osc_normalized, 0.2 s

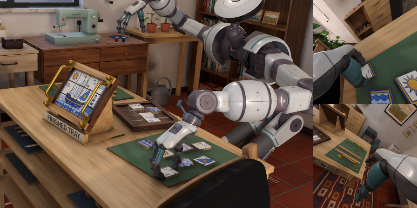R 560 -430 294, 0 0 -100, 98 20 0, 119, tips 21 -14 152, 30 130 154, 6 130 155. L 794 681 29, 0 0 -100, -94 -34 0, 54, tips 21 -20 153, 30 -94 155, 6 -94 154. Base. Camera 1341 1846 693, -37 -87 -32, -93 36 8

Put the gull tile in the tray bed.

[0.000, 0.000, 0.000, 0.000, 0.000, 0.000, -1.00, 0.000, 0.000, 0.000, 0.000, 0.000, 0.000, 0.000, 0.000, 0.000, -0.001, 0.000, 0.009, 0.000, 0.000, 0.000, 0.35, 0.000, 0.000, 0.000, 0.000, 0.000, 0.000, 0.000, 0.000, 0.000, 0.000, 0.000, 0.000]
